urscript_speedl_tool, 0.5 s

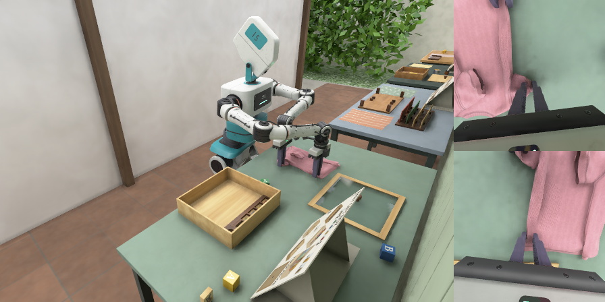R 451 787 1158, 1 100 0, 75 -1 66, 18. L 285 785 1268, 1 100 0, -66 1 -75, 17. Base. Camera 801, -1 48 88, 100 3 0

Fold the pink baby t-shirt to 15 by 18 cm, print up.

speedl(in_tool([0.000, 0.000, 0.000, 0.00, 0.00, 0.00]), a=5) # right
rq_move(219) # right
speedl(in_tool([0.000, 0.000, 0.000, 0.00, -0.01, -0.02]), a=5) # left
rq_move(220) # left
set_base([0.000, 0.000, 0.000])
